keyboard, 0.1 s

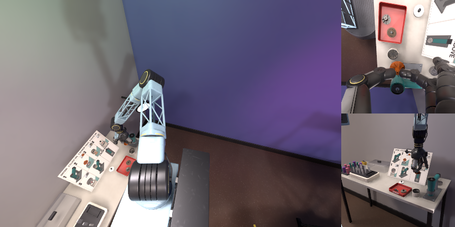R -414 1038 605, 0 100 -1, -96 0 28, 6, tips 0 -17 157, 30 97 176, 0 12 159, -30 106 172. Camera 1235, 0 73 68, 100 0 0

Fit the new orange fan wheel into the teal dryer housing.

> d5 r4 w22 x6
